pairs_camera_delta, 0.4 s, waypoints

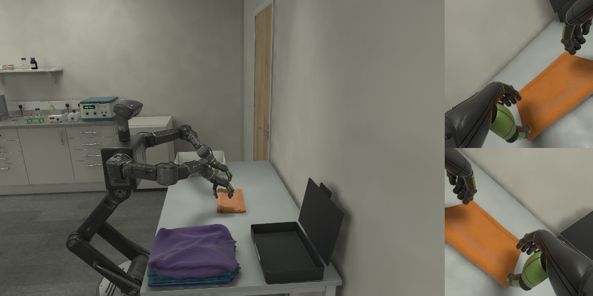R 4 266 1695, 8 95 30, 99 -11 9, 56, tips 15 11 124, 21 82 125, 4 82 125, -12 82 122, -28 85 109. L 1 210 1885, 8 95 29, -99 5 10, 56, tips 15 -11 124, 21 -82 125, 4 -82 125, -12 -83 122, -27 -85 109. Base. Camera 852, -2 -95 -30

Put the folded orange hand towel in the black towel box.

R: position x=-2 y=+3 z=+2 rotation rx=-0.2 ry=-0.3 rz=+0.0 grip=-1 thumb thumb_x=+0 thumb_y=+2 thumb_z=+0 index index_x=+0 index_y=-2 index_z=+0 middle middle_x=+0 middle_y=-2 middle_z=+0 ring ring_x=+0 ring_y=-2 ring_z=+0 little little_x=+0 little_y=-3 little_z=+0 | L: position x=-2 y=+3 z=+1 rotation rx=-0.2 ry=+0.2 rz=+0.2 grip=-1 thumb thumb_x=+0 thumb_y=-3 thumb_z=+0 index index_x=+0 index_y=+2 index_z=+0 middle middle_x=+0 middle_y=+2 middle_z=+0 ring ring_x=+0 ring_y=+2 ring_z=+0 little little_x=+0 little_y=+2 little_z=+0
